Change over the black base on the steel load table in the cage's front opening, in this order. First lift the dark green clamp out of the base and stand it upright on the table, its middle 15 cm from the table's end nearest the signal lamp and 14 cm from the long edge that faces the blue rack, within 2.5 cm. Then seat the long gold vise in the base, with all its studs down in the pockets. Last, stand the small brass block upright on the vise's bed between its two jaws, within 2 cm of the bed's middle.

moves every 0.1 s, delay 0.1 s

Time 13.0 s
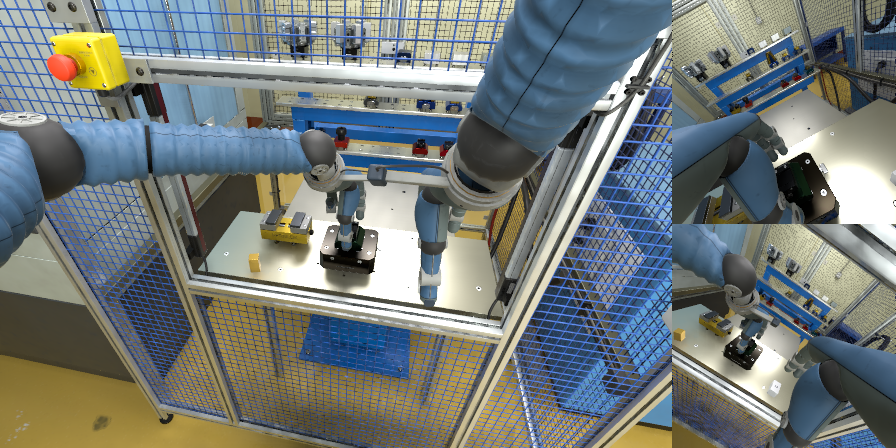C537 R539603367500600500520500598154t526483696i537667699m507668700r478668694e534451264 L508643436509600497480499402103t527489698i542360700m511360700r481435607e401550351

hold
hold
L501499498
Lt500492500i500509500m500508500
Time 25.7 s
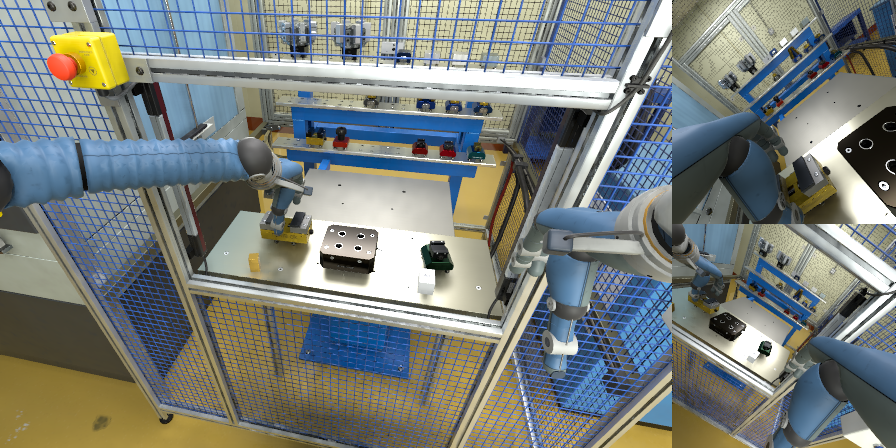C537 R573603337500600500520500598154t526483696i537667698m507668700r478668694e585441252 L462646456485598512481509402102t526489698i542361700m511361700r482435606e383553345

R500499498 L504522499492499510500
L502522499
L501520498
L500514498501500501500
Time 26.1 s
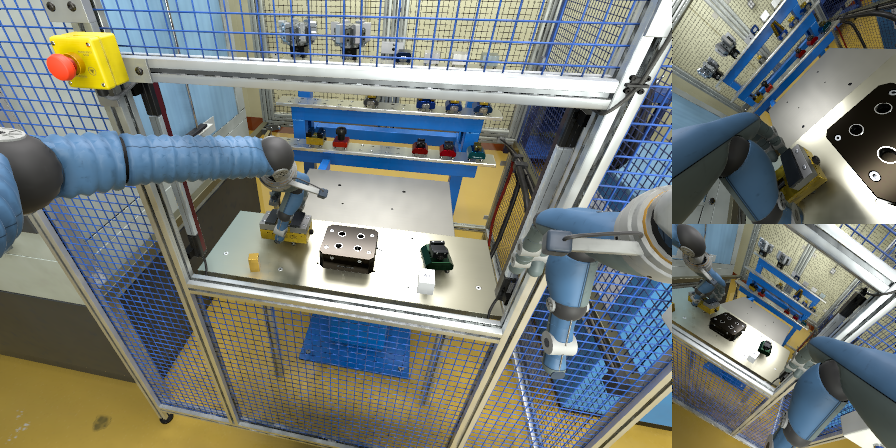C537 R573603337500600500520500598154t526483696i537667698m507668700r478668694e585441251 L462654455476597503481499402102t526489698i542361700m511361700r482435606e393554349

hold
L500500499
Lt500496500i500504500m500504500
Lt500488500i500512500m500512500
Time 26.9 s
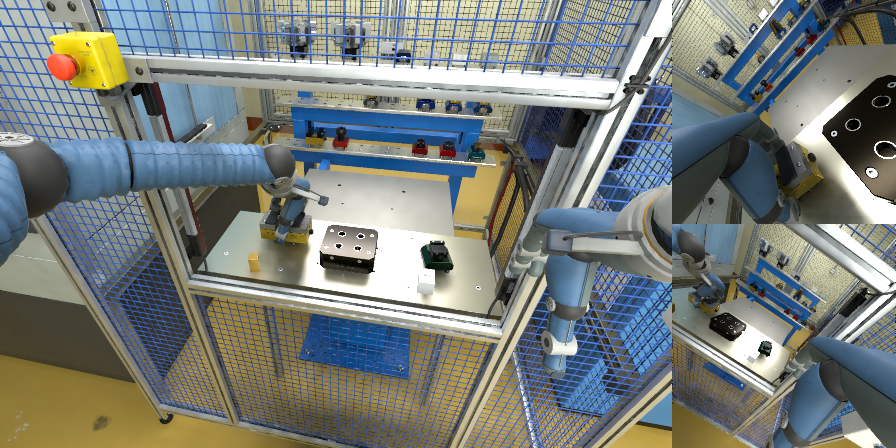C537 R573603337500600500520500598154t526483696i537667698m507668700r478668694e586441252 L462656456476597504481500402075t526477698i542376700m511376701r482435606e393555349

Lt501495499i500503499m500503498r500500499
Lt501485498i499506499m500507497r500500495
Lt502478496i499512498m500513496
L501496498r500500495
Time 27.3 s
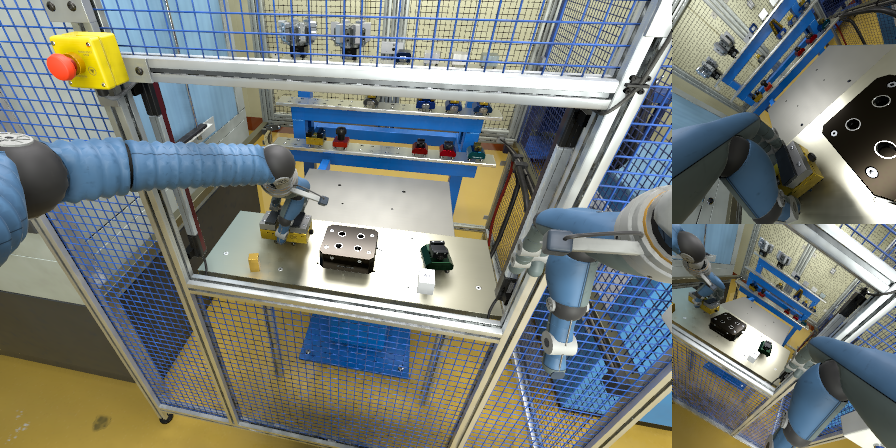C537 R573603337500600500520500598154t526483696i537667698m507668700r478668694e586441251 L462656455476597504481500402073t527475698i542375699m511375699r482435602e393555349

L501493498t501476496i499515498m499515497r500500495e507505502
L502487498
L504479497r500499496
L510471495m500514497r500499496
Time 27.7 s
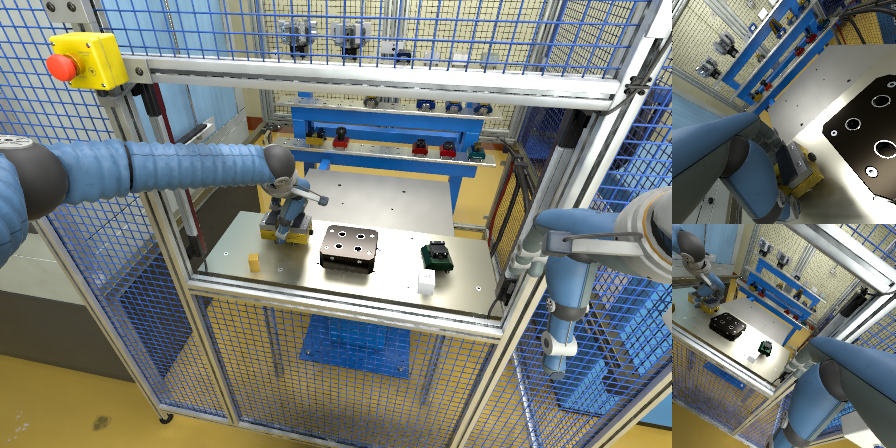C537 R573603337500600500520500598154t526483696i537667698m507668700r478668694e586441251 L462656454476597504482499402073t528475698i542376699m511376700r482435597e393556348

L517463493
L522465491t501476496m500508498r500499496
L522469491499500500500t502480497i499513499m500509499
L517482492t503489499i499513499m500508500r499498497
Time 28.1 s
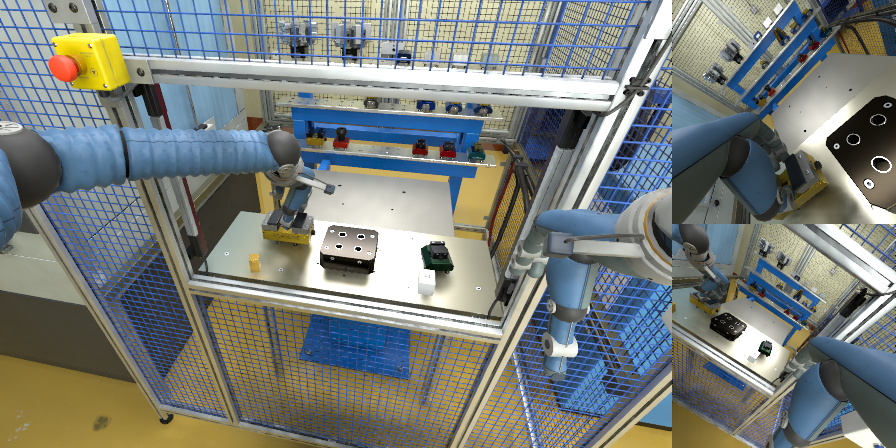C537 R573603337500600500520500598154t526483696i537667698m507668700r478668694e586441252 L468645454476597505482501402039t526453694i541386699m511390697r482433592e394550350

Lt502491499i499512499m500508499
Lt502491499i499511499m500508499
Lt501495500m500506500r500499500
Lt501499501i500506500m500502501
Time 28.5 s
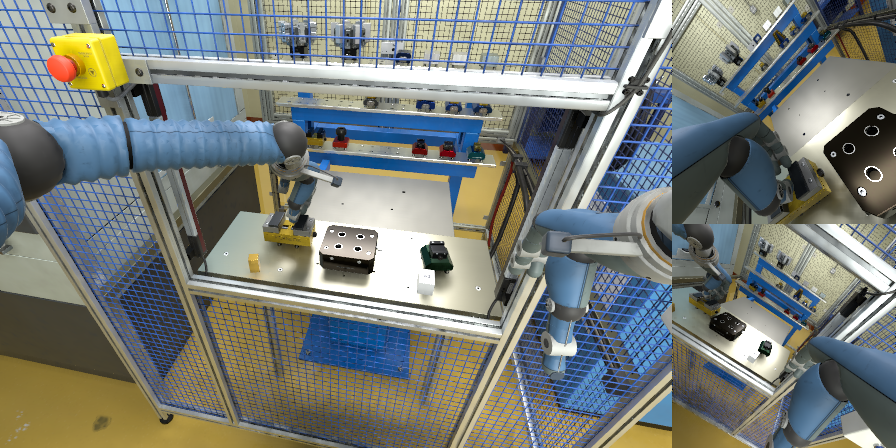C537 R573603337500600500520500598154t526483696i537667698m507668700r478668694e586441252 L470641453476597505482501402017t527443694i540398698m511401696r481431590e394549350

Li501503500m500498501
L499500496503500500500t500506502i501498501m500494502r500501501e499508499
L498492495509500499500t500521504i501485502m500482503r500503507
L495486494513500494500t499538504i501470502m500472503r500501510
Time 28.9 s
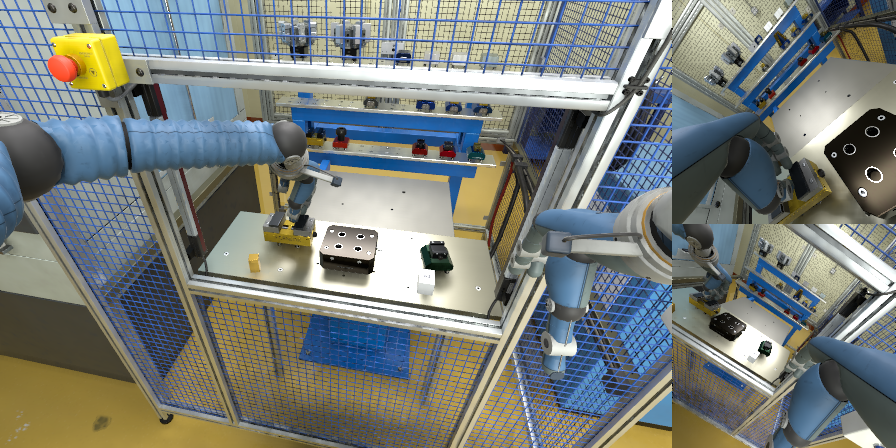C537 R573603337500600500520500598154t526483696i537667698m507668700r478668694e586441252 L470641453477597508482504402029t527450696i541395699m511394699r481432592e392549349

L491484496511501489500t499539502i500474501m500468501r501503513
L486489497506503483500i500477500r501502510
L482496498502504480500t500512499i500488499m500489499
L483498499501504481500r500500502
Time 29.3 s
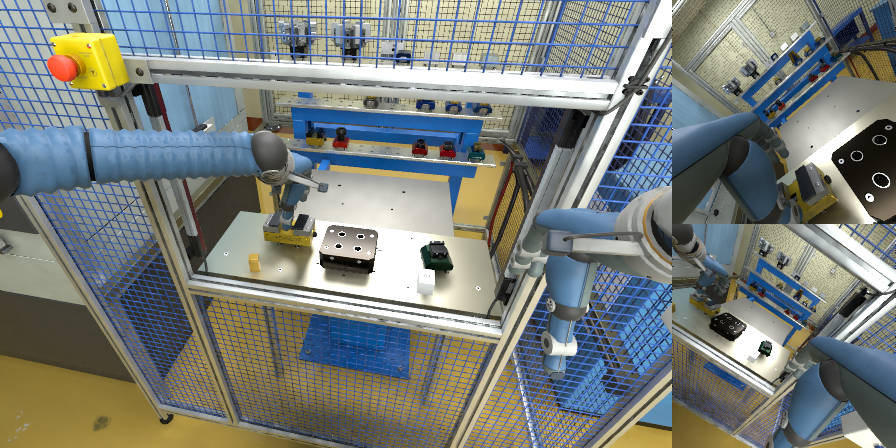C537 R573603337500600500520500598154t526483696i537667698m507668700r478668694e586441252 L467637453493598520481518403099t526488698i541363700m511362700r482436606e378551343

L488498499
hold
L501498498
hold
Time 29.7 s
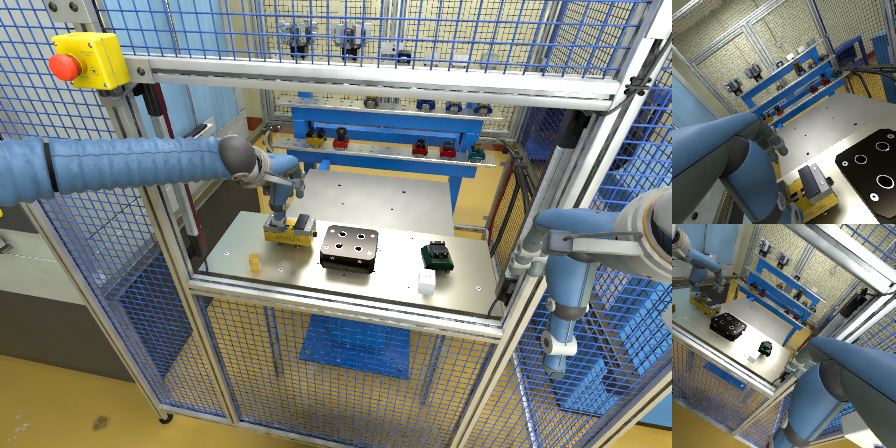C537 R573603337500600500520500598154t526483696i537667698m507668700r478668694e587441252 L465637453504598520481520404102t526489698i542361699m511361699r482435607e371552339

hold
hold
hold
L500508500495500501500e512505506
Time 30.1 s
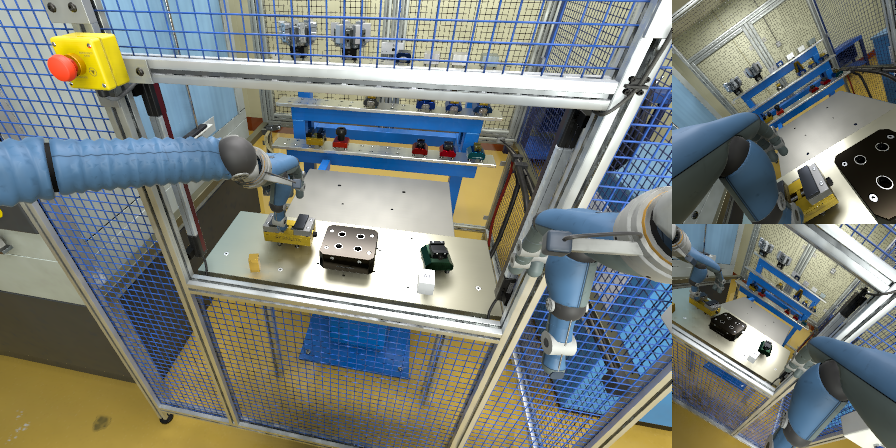C537 R573603337500600500520500598154t526483696i537667698m507668700r478668694e586441252 L465637453504598520481520404102t526489698i542361699m511361699r482435607e371552339

L501519502490500502500
L502530503485500503500
L503533504485500503500
L502528503489500502500
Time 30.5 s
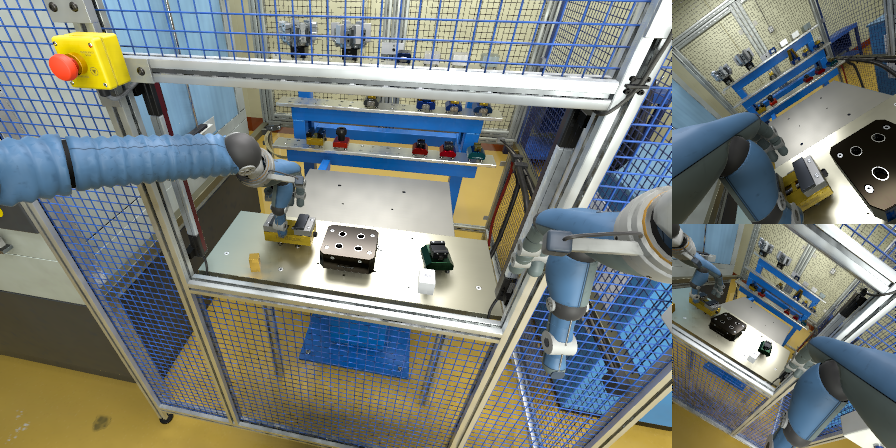C537 R573603337500600500520500598154t526483696i537667698m507668700r478668694e586441252 L465646453501600505481505402102t526489698i542361699m511361699r482435607e379553343

L501523500
L499519498499499501500
L500517497
L500512498
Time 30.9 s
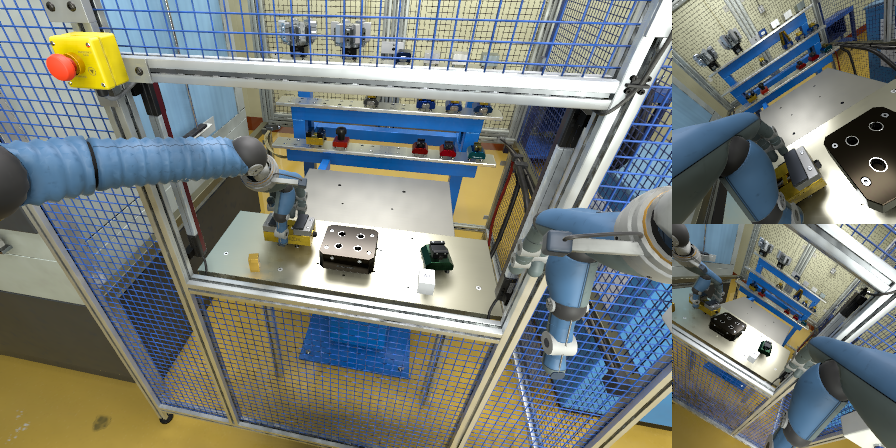C537 R573603337500600500520500598154t526483696i537667698m507668700r478668694e586441252 L465654453500600499481499402102t526489698i542361699m511361699r482435607e383555345

Le509511503
L501500499
Lt500495500i500505500m500504500
Lt500487500i500513500m500512500
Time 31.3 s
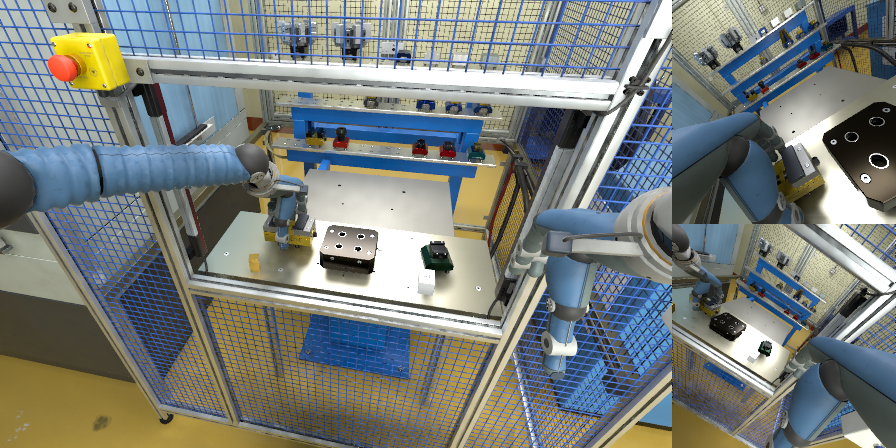C537 R573603337500600500520500598154t526483696i537667698m507668700r478668694e586441252 L465656453500600499481499402100t526488698i542362699m511362699r482435607e383557345

Lt500487500i500513500m500512500
Lt500489500i500512500m500512500
Lt500491500i500512500m500512500
Lt500503500i500500501m500501500
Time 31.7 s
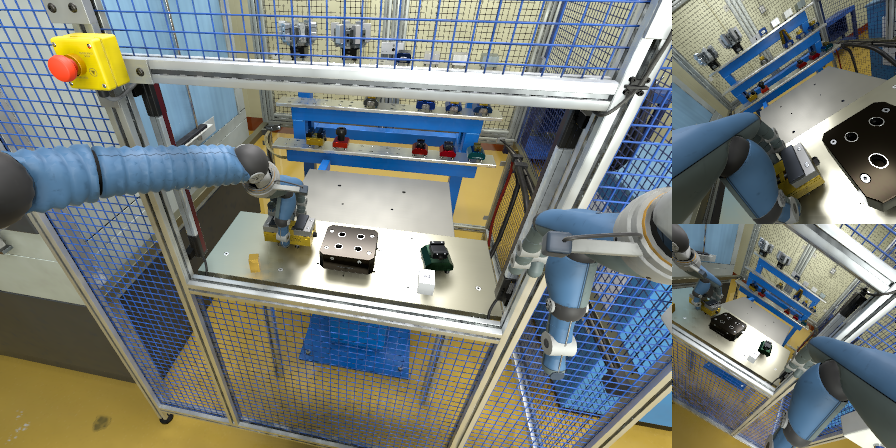C537 R573603337500600500520500598154t526483696i537667698m507668700r478668694e586441252 L465656453500600500481500402075t526477698i542376700m511375700r482435607e383557345

Lt500494499i499503499m500502499r500500498
Lt501483498i499506499m500505498r500500495
Lt502475496i499511498m500510497
L501496498t502477497r500500495
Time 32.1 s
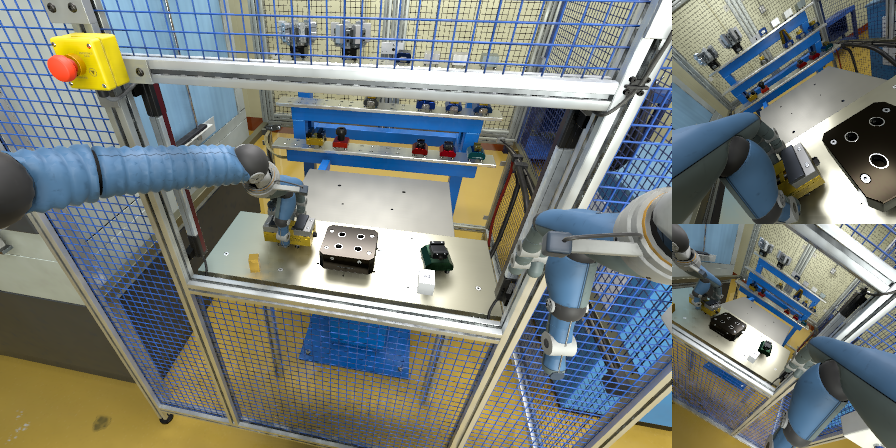C537 R573603337500600500520500598154t526483696i537667698m507668700r478668694e586441252 L465656453500600500481500402073t526475698i541376700m511375699r482435602e383557345

L501493498t502475496i499515498m500513497r500500495
L502487498
L503480498r500499496
L510471495r500499496
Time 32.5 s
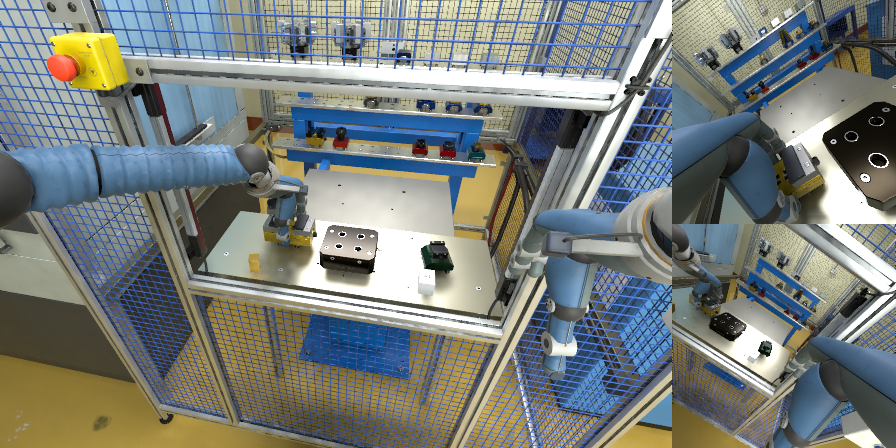C537 R573603337500600500520500598154t526483696i537667698m507668700r478668694e586441251 L465656452500600499481499402073t527475698i542376700m511376699r482435597e383556344

L517463494
L522462491r500499496
L522472491t502476496i499510499m500512498r500499496
L516485492t501489499i500513499m500508500r499498497
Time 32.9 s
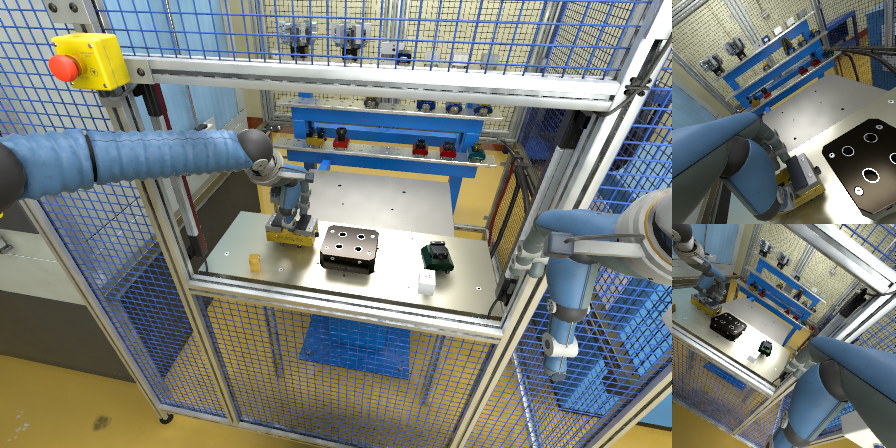C537 R573603337500600500520500598154t526483696i537667698m507668700r478668694e587441252 L471644451500600501481501402035t526450694i541388699m511390696r482433591e383551346

Lt502492499i500512499m500508500r499498498
Lt502493500i500511499m500507500
Lt502496500m500505500r500499500
Lt502499501r500500501
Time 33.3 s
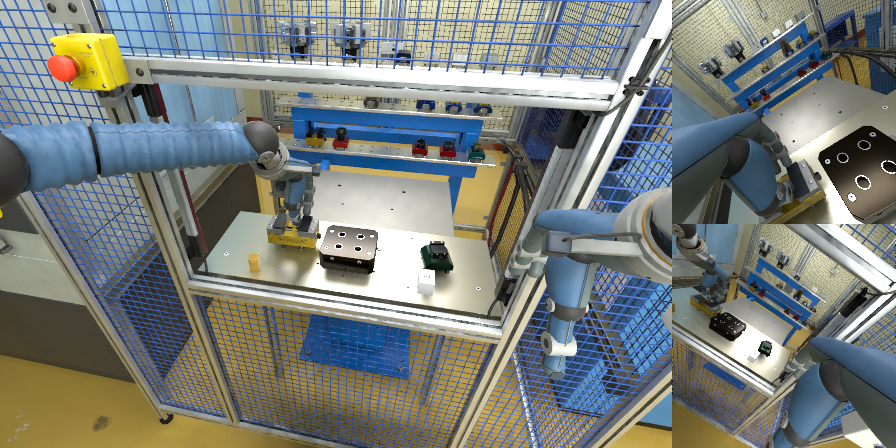C537 R573603337500600500520500598154t526483696i537667698m507668700r478668694e586441252 L472642451500600501481500402021t526444694i541396698m511398696r481431590e384550346

L502502495t502499501
L501499495t501504501i500499500m500497501r500501502
L498494496t501520503i501484502m500483503r501502507e506504503
L494491497t501538503i501472502m500476503r501503512
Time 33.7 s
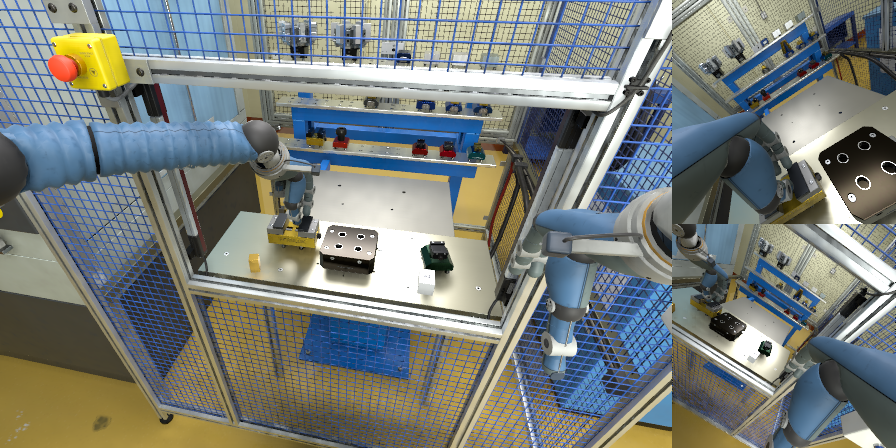C537 R573603337500600500520500598154t526483696i537667698m507668700r478668694e586441252 L472642451500600500481500402029t526449696i541394699m511394698r481433593e384550346

L489492499499499500500t501536503i500473502m500470502r500503513
L488495499499498500500t500527501i500478500m500477501
L492497499m500486500
hold
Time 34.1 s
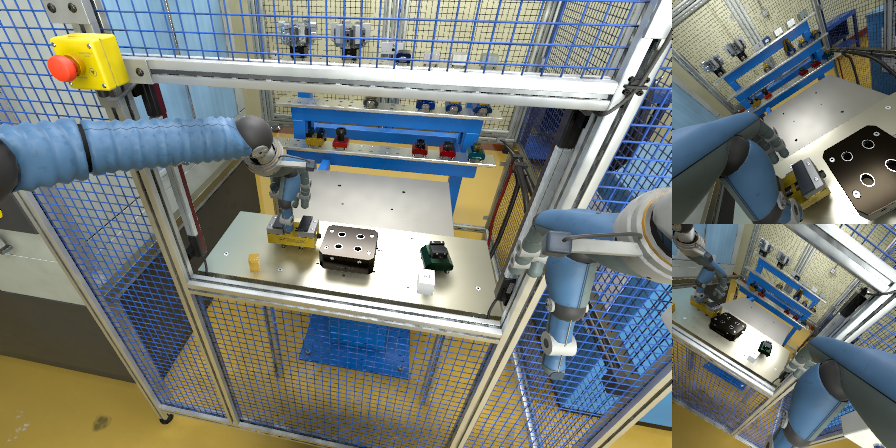C537 R573603337500600500520500598154t526483696i537667698m507668700r478668694e586441252 L468640451500600499483499401098t527487698i542363700m511363700r481436606e382549345

hold
hold
hold
hold
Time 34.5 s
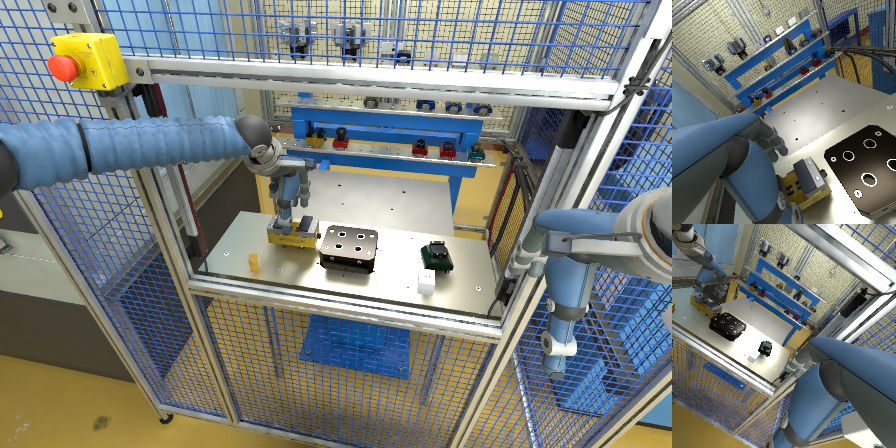C537 R573603337500600500520500598154t526483696i537667698m507668700r478668694e586441252 L468640451500600499483499401102t527489698i542361700m511361700r481436606e382549345

hold
L500508499
L500517499
L500528499
L500530500501500500500
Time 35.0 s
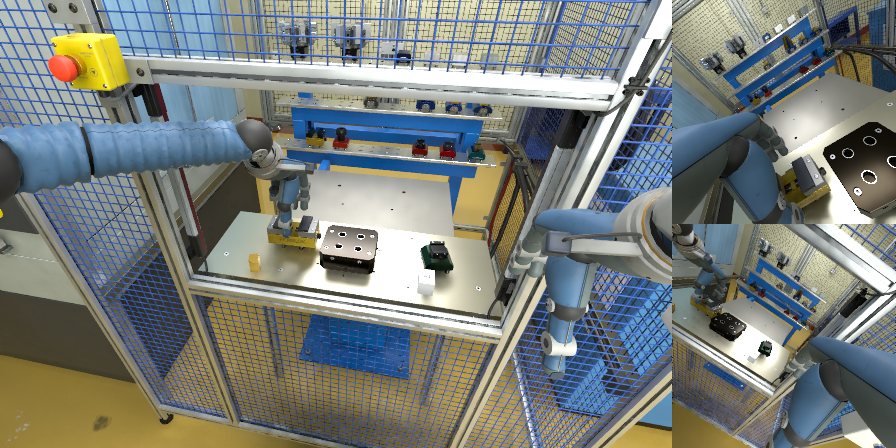C537 R573603337500600500520500598154t526483696i537667698m507668700r478668694e586441252 L468646451500600499483499401102t527489698i542361700m511361700r481436606e383551345

L500528499e509519502
L500524498e510518503
L500519498e510516503
L500515498e510513503
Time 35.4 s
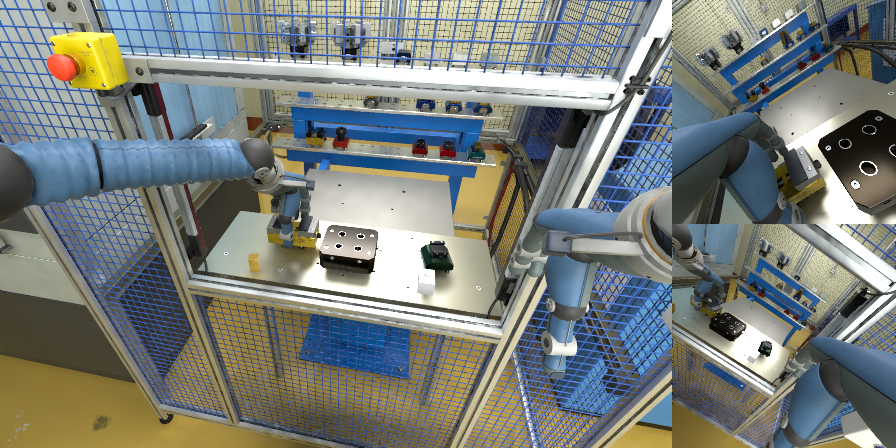C537 R573603337500600500520500598154t526483696i537667698m507668700r478668694e586441252 L468655451500600499483499401102t527489698i542361700m511361700r481436606e384556345

L501510498
hold
hold
Lt500496500i500503500m500504500
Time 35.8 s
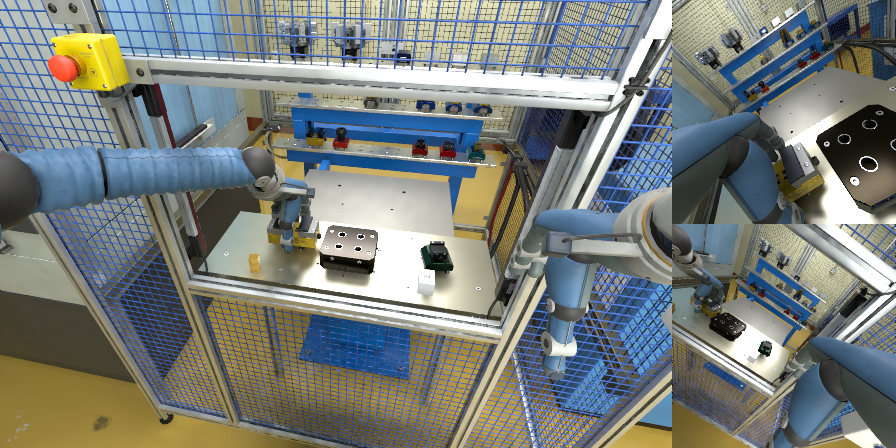C537 R573603337500600500520500598154t526483696i537667698m507668700r478668694e586441252 L468657452500600500483500401102t527489698i542361700m511361700r481436606e384558345

Lt500495500i500504500m500505500
Li500504500m500505500
Lt500496500i500504500m500505500
Li500504500m500505500
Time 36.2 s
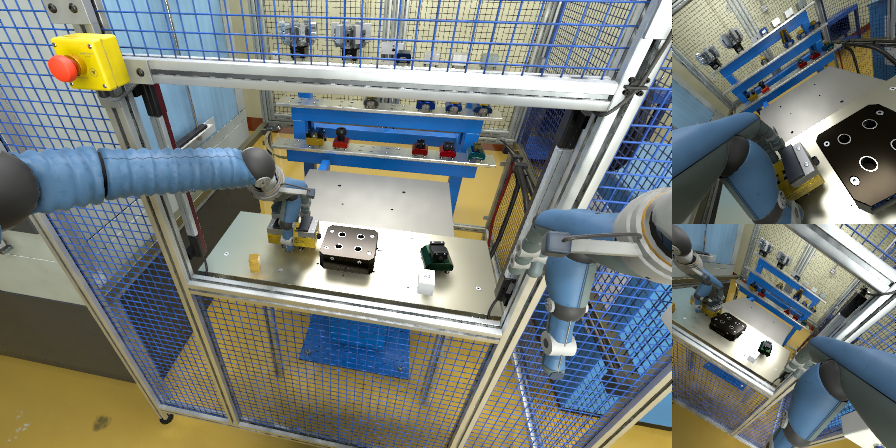C537 R573603337500600500520500598154t526483696i537667698m507668700r478668694e586441252 L468657452500600500483500401092t527485698i542366700m511367700r481436606e385558346

Lt500497500i500505500m500505500
Lt499497500i500505500m500505500
Lt499496500i500505500m500505500
Li500505500m500505500
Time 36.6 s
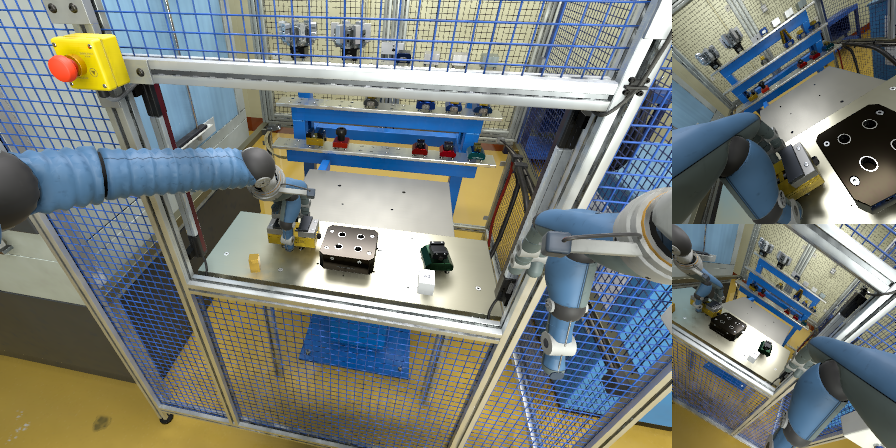C537 R573603337500600500520500598154t526483696i537667698m507668700r478668694e586441252 L468657452500600500483500401081t526480698i542373700m511374700r481436606e384558346

Lt500496500i500505500m500506500
Lt500496500i500505500m500501500
Lt500496500i500505500
Li500502500m500503499
Lt501487499i499506499m500509498r500499497
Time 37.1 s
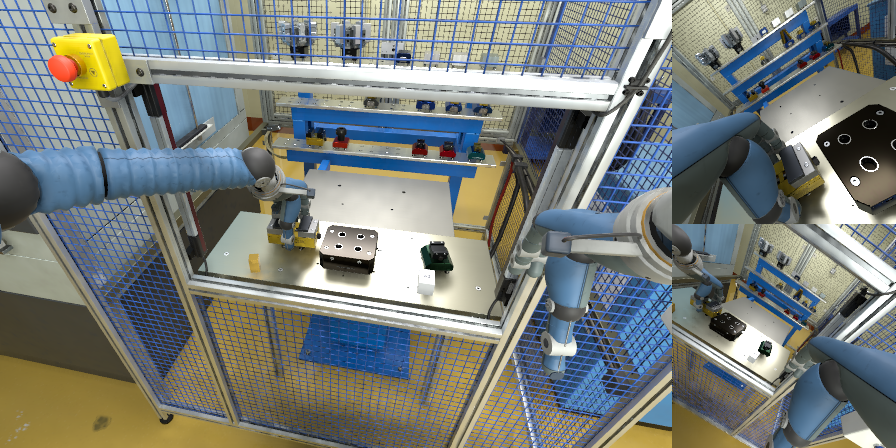C537 R573603337500600500520500598154t526483696i537667698m507668700r478668694e586441252 L468657452500600500483500401076t526478698i542376700m511376700r481436606e385558345

Lt502478497i499511498m500513497r500500495
Lt502475496i499512498m500513497
Lt502474496i499513498m500514497r500500495
Lr500499495
Li499513498
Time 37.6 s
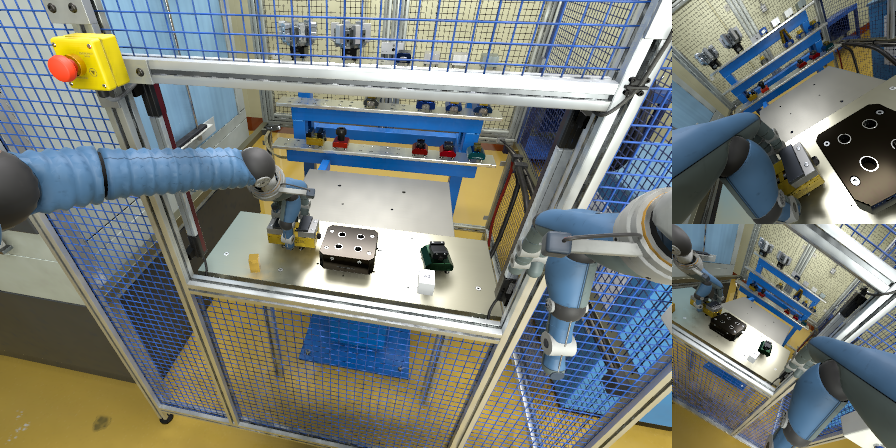C537 R573603337500600500520500598154t526483696i537667698m507668700r478668694e586441252 L468657452500600500483500401073t527476698i542377700m511377700r481435600e385558345

Lm499514497r500499496
Lr500499496
hold
Lr500499496
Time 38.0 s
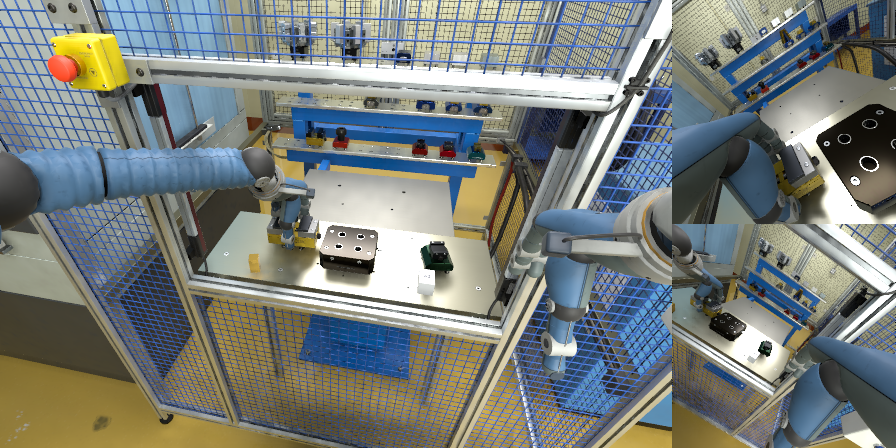C537 R573603337500600500520500598154t526483696i537667698m507668700r478668694e586441252 L468657452500600500483500401073t527476698i542377700m511377700r481433595e385558345

hold
Lr500499496
hold
hold
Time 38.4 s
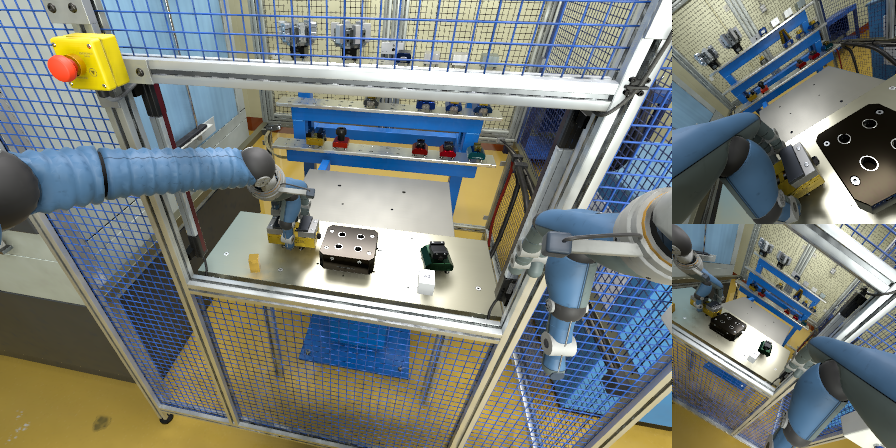C537 R573603337500600500520500598154t526483696i537667698m507668700r478668694e586441252 L468657452499600500482500402073t527476698i542377700m511377700r481432592e385558345

L501499496
L501498497
L501496497
L501495497
L501493497
L501491497
L501490497
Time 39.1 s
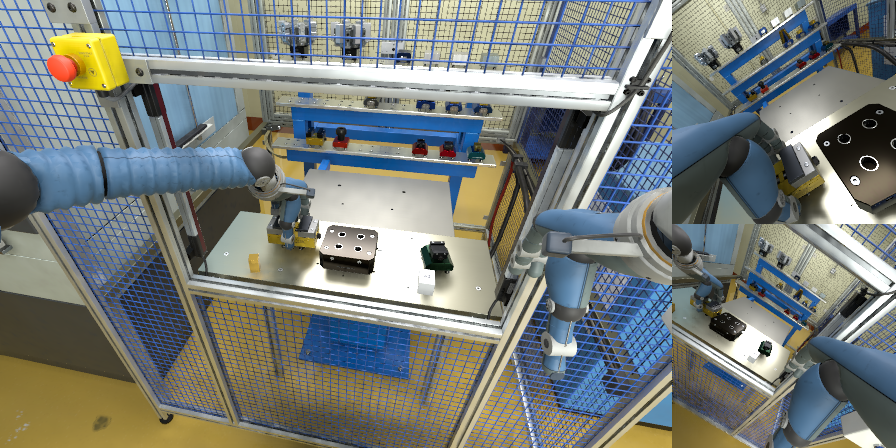C537 R573603337500600500520500598154t526483696i537667698m507668700r478668694e586441252 L468657451499600500483500401073t527476698i542377700m511377700r481432590e384557345

L501488498
hold
hold
hold
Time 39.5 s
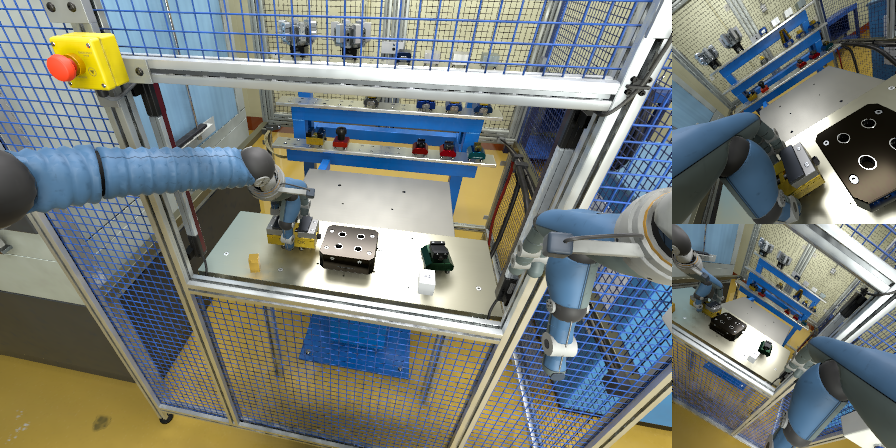C537 R573603336500600500520500598154t526483696i537667698m507668700r478668694e586441251 L468657450500600500483500401073t527476698i542377700m511378700r481432590e384557345

Lt500474496r500499500
hold
hold
L501491498
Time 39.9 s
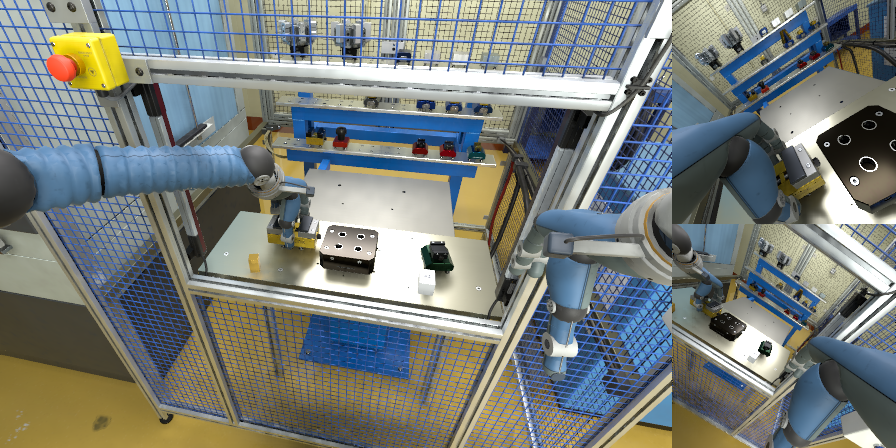C537 R573603336500600500520500598154t526483696i537667698m507668700r478668694e586441251 L468656451500600500483500401073t526476698i542377700m511377700r481431590e384557345

L501490498
L501489498
L501488498
L501482498
L501482498
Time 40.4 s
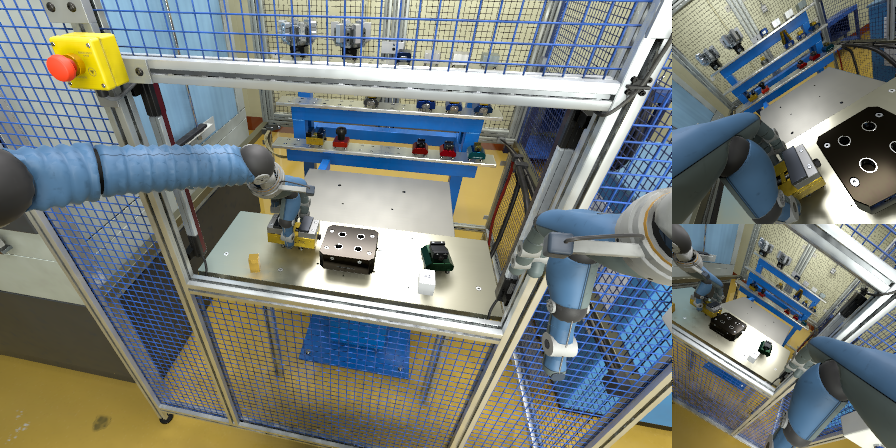C537 R573603336500600500520500598154t526483696i537667698m507668700r478668694e586441251 L468654451500600500483500401073t526476698i542377700m511377700r481431590e383556344

hold
Lt502473496i499512499m500513498
Lt501478496i499512499m500512498
Lt502486498i500512499m500512498
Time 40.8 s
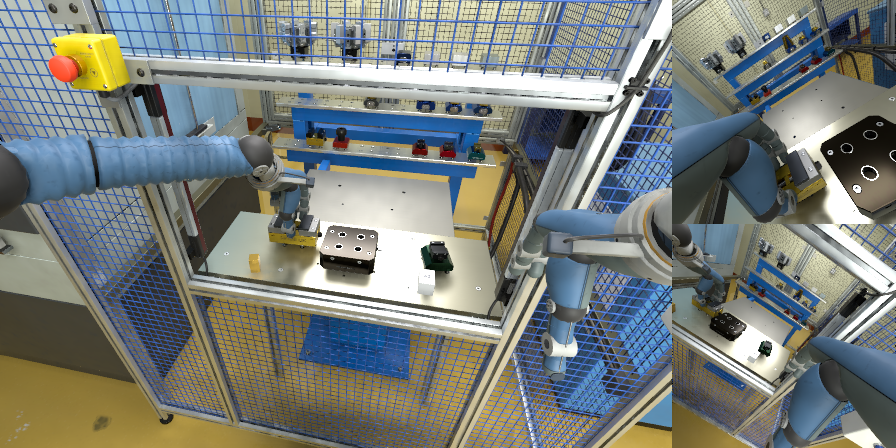C537 R573603337500600500520500598154t526483696i537667698m507668700r478668694e586441253 L468649452500600500483500401047t526459696i541386699m511386699r481431590e383554346

Lt502484497i500513498m499513497
Lt502482496i500513498m499513497
Lt502481496m499512497
Ri501500500m501500500r500487502 L499507494
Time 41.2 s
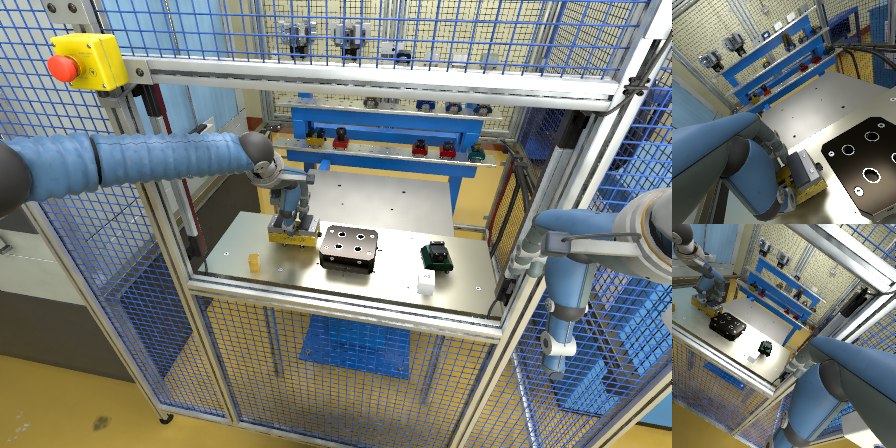C537 R573603337500600500520500598154t526483696i537667698m507668700r478668694e586441252 L468649452500600499483500401046t526460697i541388699m511389699r481431590e384554345

Ri503500500m502500500r500441493
Ri504500500m503500500r502402452
Rm503500500r503417421 L499507494
Rr503459429
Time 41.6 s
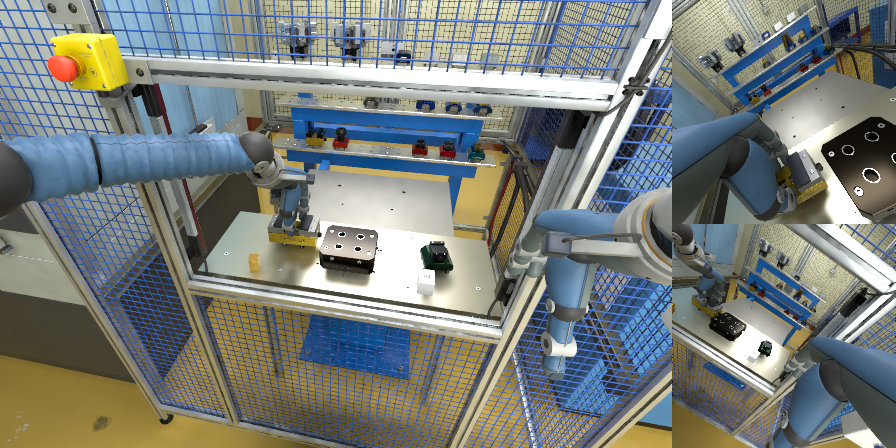C537 R573603337500600500520500598154t526483696i541667699m510668700r480571648e586441252 L468649452500600500483500401046t526460697i541388700m512389699r481431590e384554346

Rr502492463
Rr501500486
Rr500501493
R497498502501500501500t500508502i501488501m500492500 L499512494t501490498i500506499m499506498
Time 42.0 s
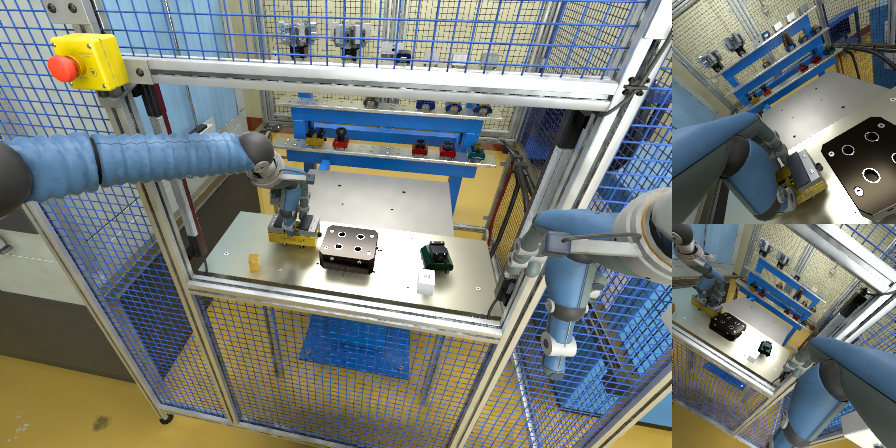C537 R573603337500600500520500598154t527482696i541667699m511668700r482564610e586441252 L468649452500600500483500401046t526460697i541388700m512389699r481431590e384554346

R490496509501500503500t500512502i501484501m500488500r500500498 L499510494t501500500i500501500m500501500
R480494519501500506500t500510501i500486500m500488500 L499509494t500502500i500498500m500498500
R471492529502500509500t500512500i500489500m500488500 L499508494t500503500i500497500m500497500
R465490536502500511500t500510500i500488500m500488500 L499506494t500505500i500496500m500496500
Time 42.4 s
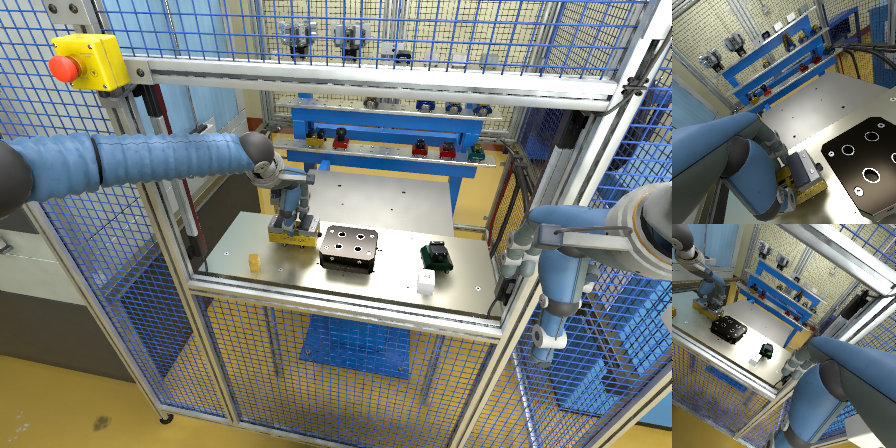C537 R568602341496600501520500598133t526494698i542650700m511655700r482564607e586442255 L468649453500600500483500401048t526460697i541386700m512387699r481431590e384554346

R462489538503500512500t500511500i500488500m500488500 L498505495t500511501i500493500m500492500r500502504
R461489539503500513500t500511500i500495500m500488500 L499504495t500523501i500484500m500484500r500502508
R460488539504500513500t500510500i500497500m500495500 Lt501532501i500480500m499480500r500502508
R461488538504500513500t500503500m500495500 Lt501526500i500486500r500501509
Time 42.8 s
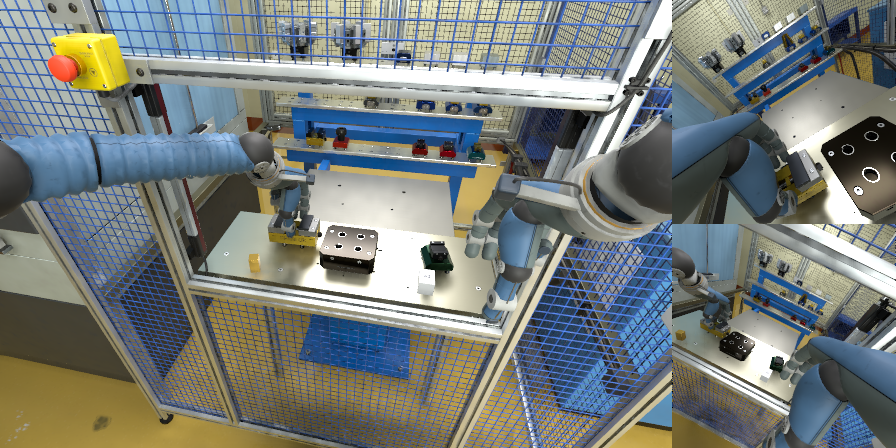C537 R553599356481598502520501598103t527510698i542639700m511639700r482564607e587445261 L468650452500600500483500401085t526481698i541370700m512370700r481433597e384554345

R462488537504500512500t500503500 L500500496t500509500r500502508
R467490532504500511500i500498500r500500499 Lt500498500m500498500r500502507
R473491526504500510500i500499500r500501500 L500499497t500494501
R482493517t500502500i500498500m500498500r500500499
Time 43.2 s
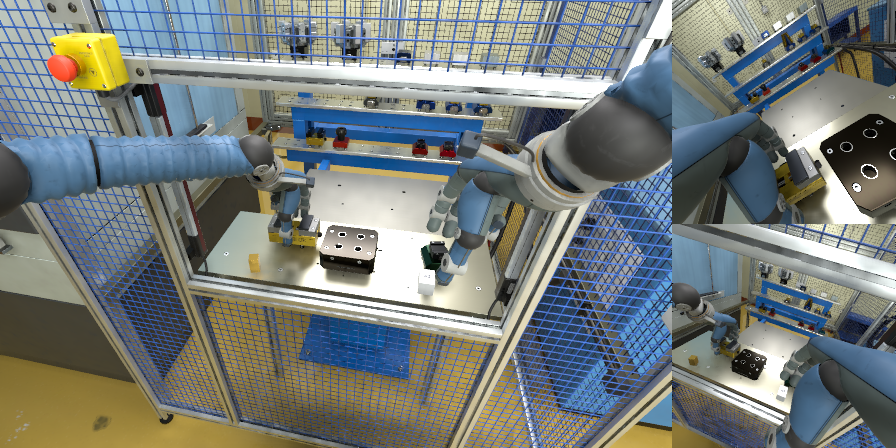C537 R541596367471596504520501598099t527512698i542637700m511637700r482564606e590450268 L468650451500600500483500401100t526490698i541364700m511363699r481435605e383554345

R491496508t500501500i500501500m501500500r500500501 Lt500498500
L496498498500500499500
R500498499i500501500 L488498499500500498500
L479498500499500496500e490509495
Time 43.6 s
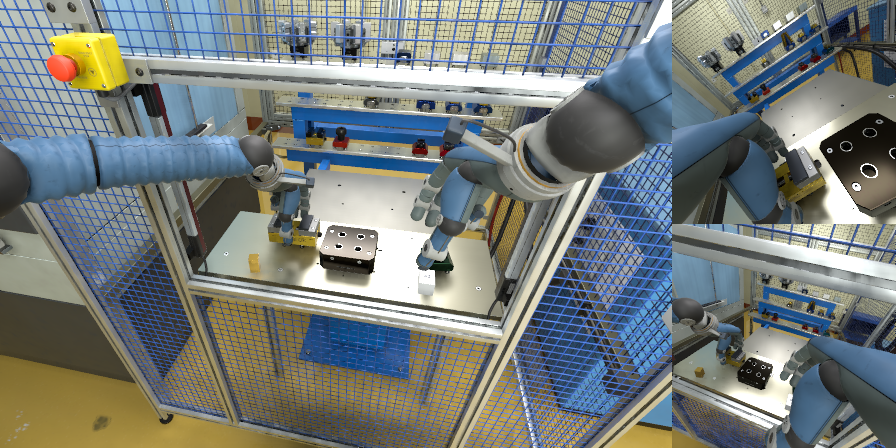C537 R537595371467594506520500598098t527513698i542637700m512637700r482565607e593451270 L467650451500600500483500401097t526487698i541364700m511363699r481435606e382554344

L475499501499500494500
L474499502499500493500
Rt500499500 L475499501499499494500
L482497501500499495500
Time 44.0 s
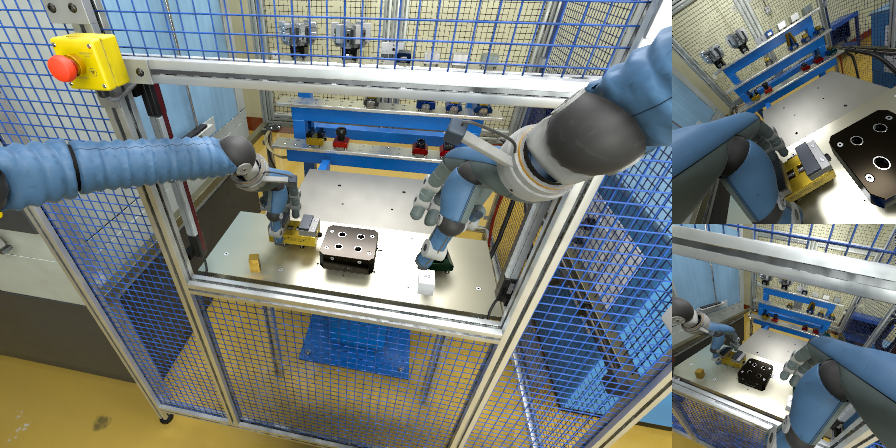C537 R537595371467594507520500598098t527513698i542637700m512637700r482565607e594452270 L459651452507600498483500402097t526487698i541364700m511363699r481435606e375555341

L490497499
hold
hold
L502498499
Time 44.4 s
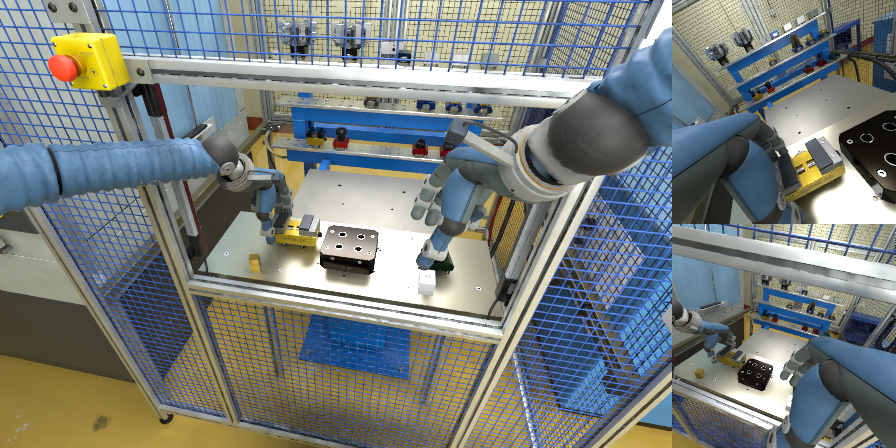C537 R538595371467594507520500598098t527513698i542637700m512637700r482565607e595452270 L456651452510599499483500401097t526487698i541364700m511363699r481435606e372556339

hold
hold
hold
R502499498
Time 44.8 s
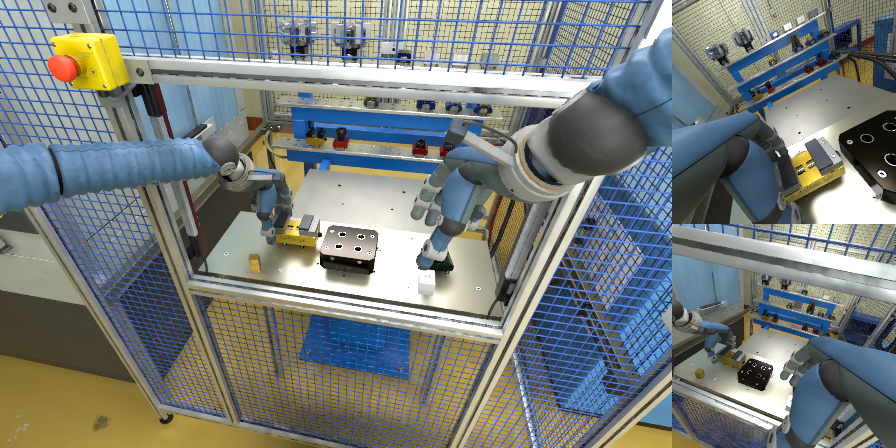C537 R538595371467594507520500598098t527513698i542637700m512637700r482565607e594452270 L456651452510599498484500401097t526487698i541364700m511363699r481435606e373556339

R503499497
L501498498
hold
hold
